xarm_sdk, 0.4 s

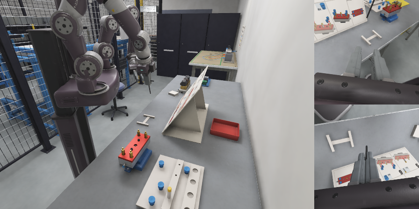R 313 -100 1068, 15 30 -94, 43 84 33, 4. L 276 95 1021, 20 -87 -45, -97 -23 0, 24. Base. Camera 247 -892 1353, 13 88 -47, 99 -14 0
right.set_servo_cartesian([313.2, -99.8, 1068.1, 160.7, -0.4, 152.8])
right.set_gripper_position(40)
left.set_servo_cartesian([276.2, 94.5, 1020.7, 179.6, -63.5, -76.5])
left.set_gripper_position(213)
base.move(0.0, 0.0, 0.0)

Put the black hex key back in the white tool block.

right.set_servo_cartesian([301.6, -17.6, 1065.5, 155.1, -1.2, 185.3])
right.set_gripper_position(0)
left.set_servo_cartesian([276.1, 94.5, 1020.7, 179.7, -63.6, -76.5])
base.move(0.0, 0.1, 0.0)
